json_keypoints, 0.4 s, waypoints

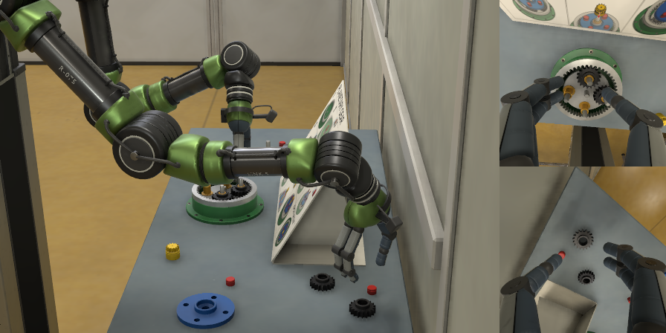R 728 -265 101, 0 0 -100, -70 -71 0, 58, tips 0 -38 146, 12 37 147, -12 37 147. L 427 152 109, 0 0 -100, 11 -99 0, 54, tips 0 36 145, 12 -35 147, -12 -35 147. Base. Camera 748 -1570 852, -16 91 -39, 99 16 -2
{"right": {"points": [727.9, -265.4, 220.5, 755.9, -237.3, 100.6, 700.6, -292.9, 100.4], "thumb": [0.0, -38.4, 145.5], "index": [11.5, 36.9, 147.1], "middle": [-11.5, 37.4, 146.8]}, "left": {"points": [427.1, 151.9, 228.6, 431.1, 115.5, 108.5, 423.3, 188.8, 108.7], "thumb": [0.0, 36.0, 145.4], "index": [11.5, -34.8, 146.7], "middle": [-11.5, -34.8, 146.6]}, "base": [0.0, 0.0, 0.000]}

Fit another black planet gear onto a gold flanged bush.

{"right": {"points": [727.9, -265.0, 220.5, 756.1, -236.7, 100.7, 700.4, -292.8, 100.4], "thumb": [0.0, -38.0, 145.6], "index": [11.5, 36.6, 147.2], "middle": [-11.5, 37.7, 146.8]}, "left": {"points": [427.6, 192.5, 234.6, 434.9, 160.4, 114.6, 420.0, 224.8, 114.7], "thumb": [0.0, 31.4, 145.4], "index": [11.5, -32.0, 146.6], "middle": [-11.5, -32.0, 146.5]}, "base": [0.1, 0.1, 0.000]}
